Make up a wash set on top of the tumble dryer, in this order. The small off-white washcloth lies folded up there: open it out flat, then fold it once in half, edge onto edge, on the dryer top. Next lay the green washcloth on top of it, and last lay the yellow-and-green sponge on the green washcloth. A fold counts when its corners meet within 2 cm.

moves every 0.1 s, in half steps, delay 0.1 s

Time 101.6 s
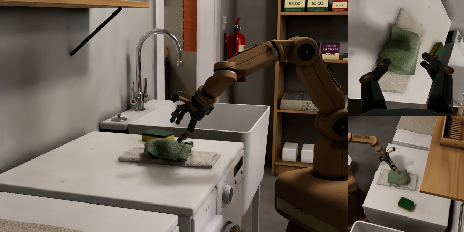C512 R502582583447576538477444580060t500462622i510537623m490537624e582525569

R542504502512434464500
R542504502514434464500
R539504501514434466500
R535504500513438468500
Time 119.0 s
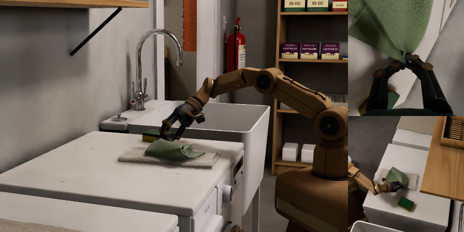C512 R491595615434561457453421460000t500489623i510503625m490503623e569550606

R502500501
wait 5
Rt500509496i500492496m500496498
Rt500498499i500506499m500508501
Rt500485500i500521499m500521501
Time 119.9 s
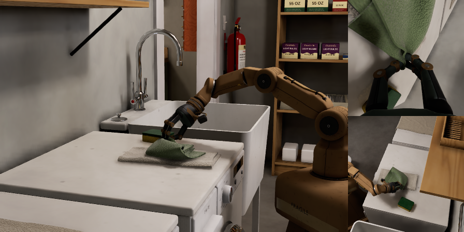C512 R492595615434561457454421460000t500489623i510503625m490503623e570550606

R500500500t500481500i500521499m500524501
Rt500482500i500523499m500521500
Rt500490499i500513499m500512499
Rt500496499
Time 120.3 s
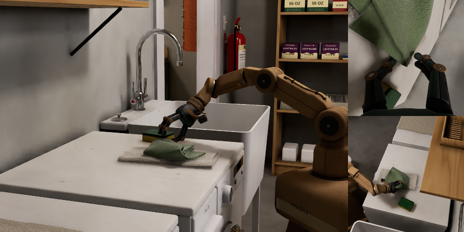C512 R493595615434561457454421459040t500471623i510525623m490526624e570550606

hold
R500500500
R503500503
R510496508
R515492513
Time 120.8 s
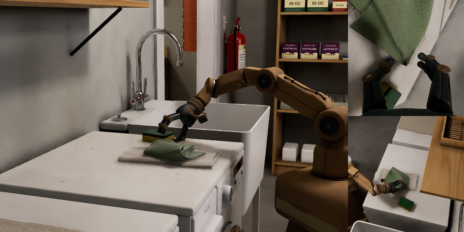C512 R493595616434561457454421459046t500469622i510529623m490529623e570550606

R518484514
R518474514
R516460515
R510450514
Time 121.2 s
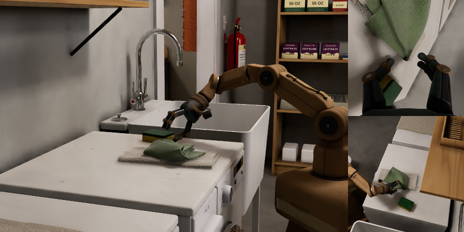C512 R497591619434561457454421459046t500469622i510529623m490529623e573547607

R505454511499514494500
R500468510495542487500
R498478507491562482500
R498484507491568480500
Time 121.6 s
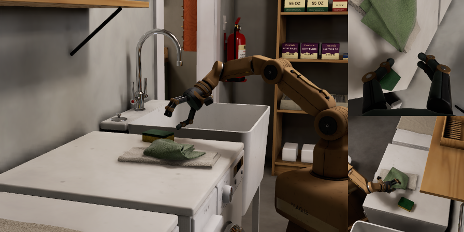C512 R498582622431564466444423468046t500469622i510529623m490529623e576541605

R494484510491570480500
R492486510491572480500
R490488511491572482500
R489490513491570482500
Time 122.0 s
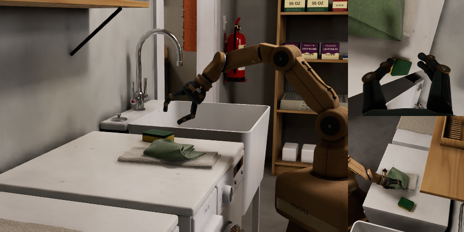C512 R498579624431572494427431503046t500469622i510529623m490529623e579532595

R488492517486568485500
R488496519480568495500
R489500521473564507500
R489504521467560518500
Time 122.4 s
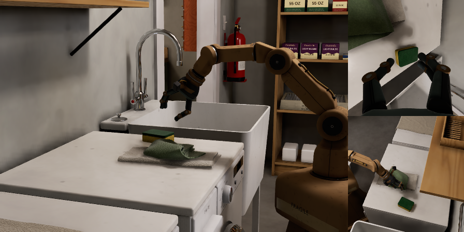C512 R496577628446581521436443552046t500469622i510529623m490529623e573535592

R489506523465560523500
R489506523463558526500
R489508523464558528500
R490510525464558529500
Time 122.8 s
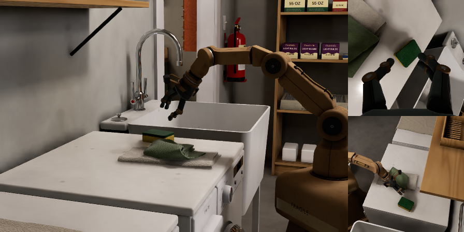C512 R493578633444579525476455586046t500469622i510529623m490529623e572537594

R488510526464558528500
R488510526464558528500
R488512526465558527500
R487512524465558527500
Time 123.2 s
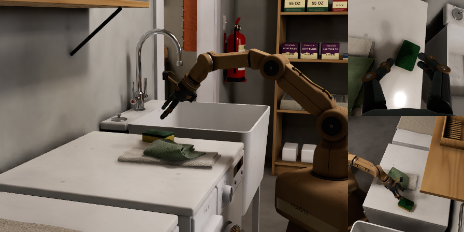C512 R491580638440575529518477596046t500469622i510529623m490529623e571539595

R490508519472546521500
R494502508486522512500
R498500500
hold
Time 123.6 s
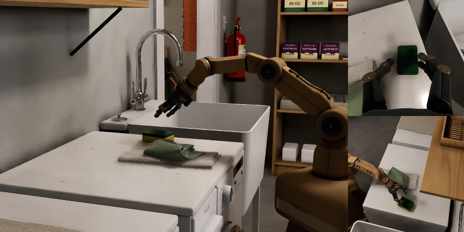C512 R489582643439571535554505584046t500469622i510529623m490529623e569541596

hold
hold
R497510503501500498500t500497500i500503500m500503500
R493518504503500495500t500491500i500509500m500509500
R491520504503500495500t500486500i500514500m500514500
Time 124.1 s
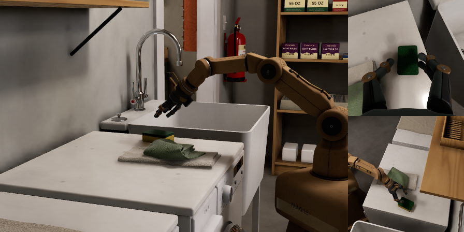C512 R489583643439571535554504584047t500469622i510530623m490530623e569542597

R491520504505500495500t500483500i500518500m500518500
R493520504505500495500t500486500i500515500m500514500
R493520504503500495500m500509500
R493520504503500495500i500504500
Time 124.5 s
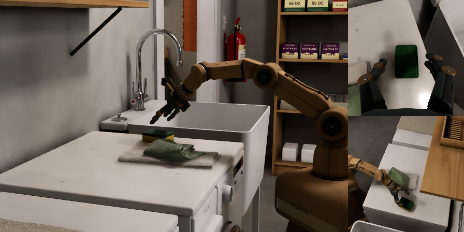C512 R487587644442573537554500584080t500452622i510547623m490547623e566546597

R491520504503500497500
R493522504503500497500
R494526501
R496528501501500498500
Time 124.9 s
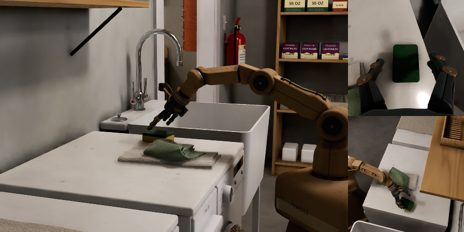C512 R486591645444573539554497584087t500449622i510551623m490550623e564550598

R498534500
R498536500
R498534500
R500520500
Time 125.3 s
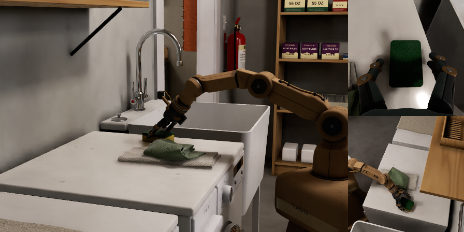C512 R485599646445574539554495584088t500449622i510551623m490550623e563552598

hold
hold
hold
hold
Rt500507500i500495500m500495500
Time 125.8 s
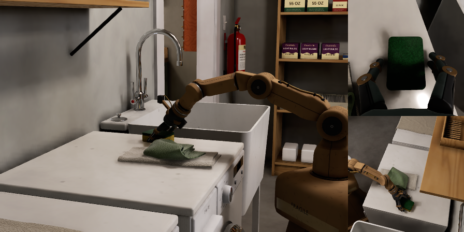C512 R485602646445574539554495584088t500449622i510551623m490550623e563553598

Rt500512500i500489500m500489500
Rt500512500i500489500m500488500
Rt500508500i500489500m500488500
Rt500504500i500490500m500495500
Rt500503500i500495500m500495500
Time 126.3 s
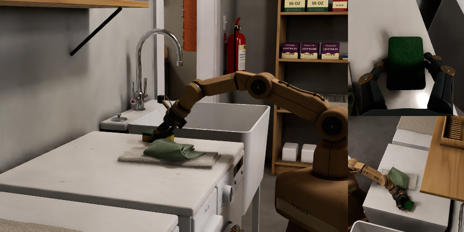C512 R485602646445574539554495584065t500460622i510540623m490539623e563553598

Rt500505500i500495500m500495500
Rt500498500i500498500m500497500
Rt500503500i500494499m500494499
Rt500507500i500490499m500491499
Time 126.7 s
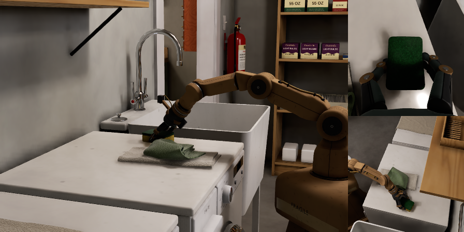C512 R485602646445574539554495584060t500461622i510535623m490535623e563553598

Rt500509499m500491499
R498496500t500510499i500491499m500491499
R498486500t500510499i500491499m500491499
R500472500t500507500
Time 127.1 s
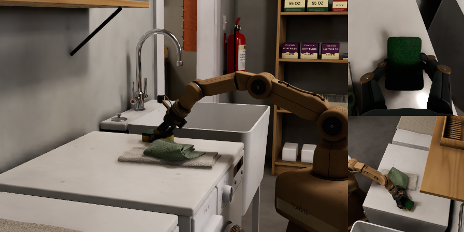C512 R485601646445574539554495584051t500464622i510530623m490530623e563553598

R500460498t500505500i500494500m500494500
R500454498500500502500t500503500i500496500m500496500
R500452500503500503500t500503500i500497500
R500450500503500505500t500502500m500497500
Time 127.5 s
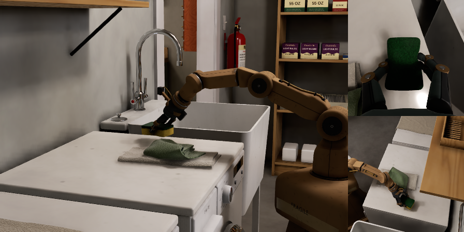C512 R485595646445574539554495584047t500466622i510527623m490527623e563551598

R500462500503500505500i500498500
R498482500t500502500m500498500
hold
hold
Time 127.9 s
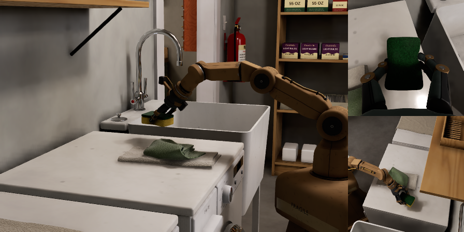C512 R485586646443571541554495584049t500465622i510527623m490528623e565549597

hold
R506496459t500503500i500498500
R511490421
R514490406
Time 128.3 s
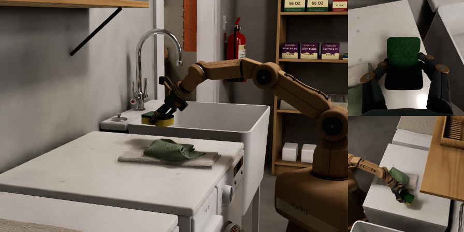C512 R486585643443571541554495584050t500464622i510528623m490528623e566545595

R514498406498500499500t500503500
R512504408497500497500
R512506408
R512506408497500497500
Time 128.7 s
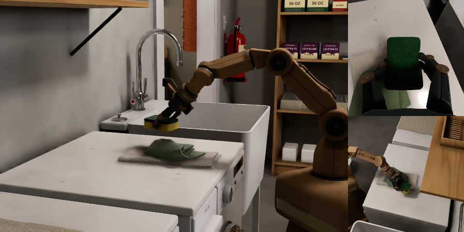C512 R489584620443571541554495584051t500463623i510528624m490529623e571534584

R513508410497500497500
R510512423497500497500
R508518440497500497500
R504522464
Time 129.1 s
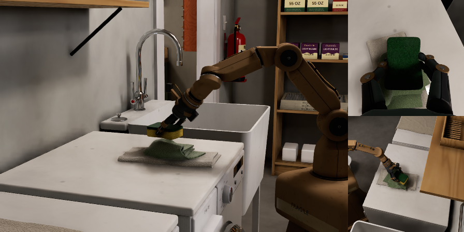C512 R492586602445573540554495584051t500463623i510528624m490529623e574530576

R500526484
R499528496
R500528500
R500518502
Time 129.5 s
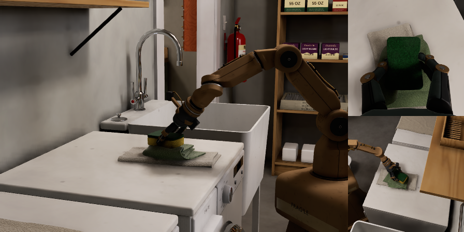C512 R493592598445573540554495584051t500463623i510528624m490529623e573531574

hold
hold
R498500500
hold
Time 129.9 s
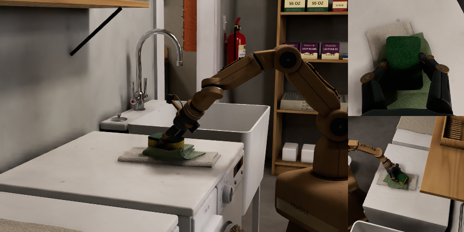C512 R493593598445573540554495584051t500463623i510528624m490529623e573531574

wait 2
Rt500503500m500498500
Rt500499500i500502500m500502500
Rt500492501i500512501m500512501
Rt500487500i500520500m500520500
Rt500487499i500519499m500519499
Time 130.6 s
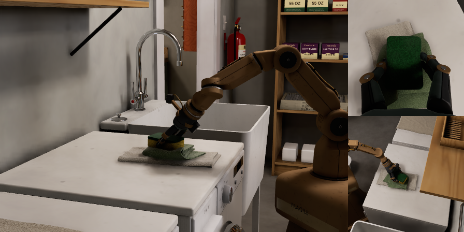C512 R493593598445573540554495584062t500459623i510535624m490535624e573531574

Rt500491499i500514498
Ri500507499m500506499
Rt500499500i500502500
hold
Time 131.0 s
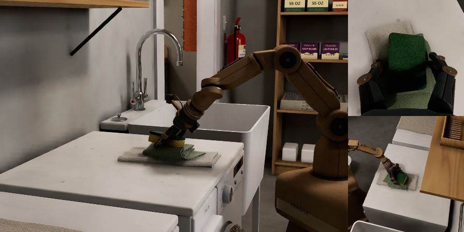C512 R493593598445573540554495584088t500448622i510551623m490550623e573531574

hold
hold
R498482500
R498456500
R502446500
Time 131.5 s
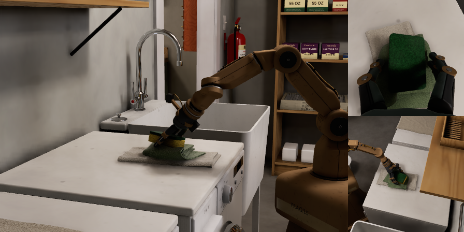C512 R493592598445573540554495584088t500448622i510551624m490551623e573531574

R505446497
R510446491495500495500
R521446485485498491500
R533448475478498487500
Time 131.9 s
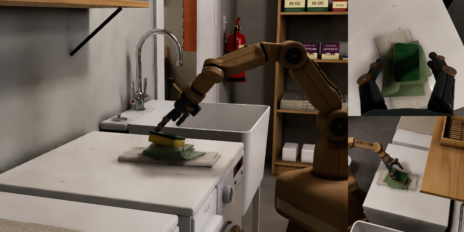C512 R494581597445574539554495584088t500448622i510551624m490551623e577528574

R545450466473498484500
R550452461470498480500
R550452459469498481500
R550454461469498481500
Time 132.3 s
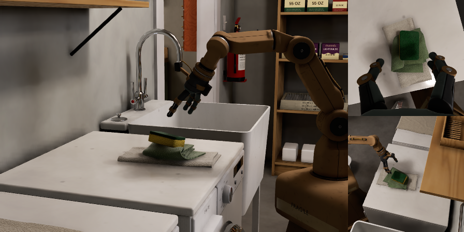C512 R502570591453585525553504585088t500448622i510551624m490551623e582525574

R551456463470498480500
R533470473480498486500
R510490491
hold
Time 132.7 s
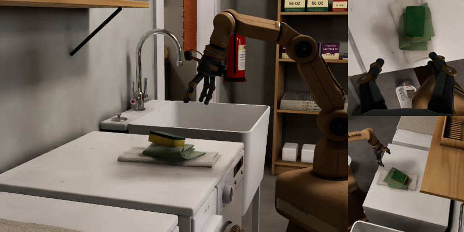C512 R514559581465594503552517584088t500448622i510551624m490551623e583524575

R499502502500500498500
hold
hold
hold
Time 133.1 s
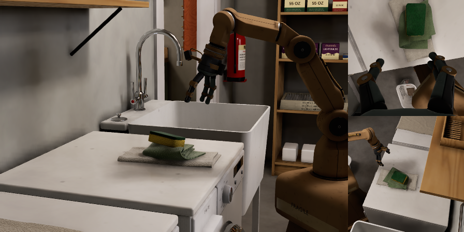C512 R514559581466594503552517584088t500448622i510551624m490551623e583525575

hold
hold
hold
hold
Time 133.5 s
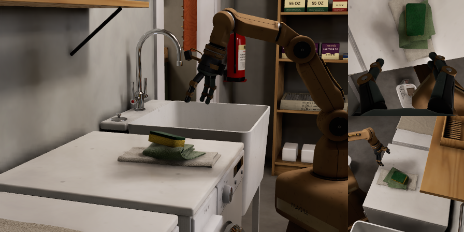C512 R514559581466594503552517584088t500448622i510551624m490551623e583525575

hold
hold
hold
hold
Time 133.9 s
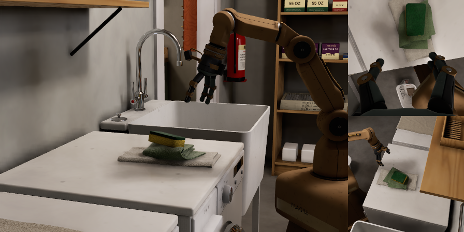C512 R514559581466594503552517584088t500448622i510551624m490551623e583525575

done
